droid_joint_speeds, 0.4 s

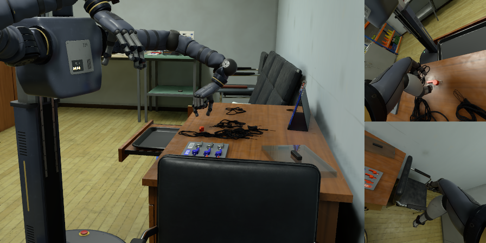R joints 114 63 -83 123 -98 89 -120, 471 -236 1116, 0 0 -100, 100 0 0, 96, tips 15 -12 123, 21 106 124, 4 106 125, -13 107 122, -28 104 102. L joints 88 71 -107 83 121 -95 -130, 398 430 838, 0 0 -100, 74 67 0, 19, tips 15 -23 124, 15 -71 126, 6 -43 74, -10 -40 66, -21 -39 60. Torso joints 641. Base. Camera 1122 -1148 1234, -45 86 -24, 89 46 1

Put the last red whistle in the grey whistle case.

[0.00, 0.00, 0.00, 0.00, 0.00, 0.00, 0.00, 0.00, 0.000, 0.000, 0.000, 0.000, 0.000, 0.000, 0.000, 0.000, 0.000, 0.000, 0.000, 0.000, 0.000, 0.000, 0.000, -0.01, -0.02, 0.01, -0.01, -0.01, -0.02, -0.05, 0.81, 0.000, 0.000, 0.000, 0.000, 0.000, 0.000, 0.000, 0.000, 0.000, 0.000, 0.000, 0.000, 0.000, 0.000, 0.000, 0.000, 0.000, 0.000, 0.000]
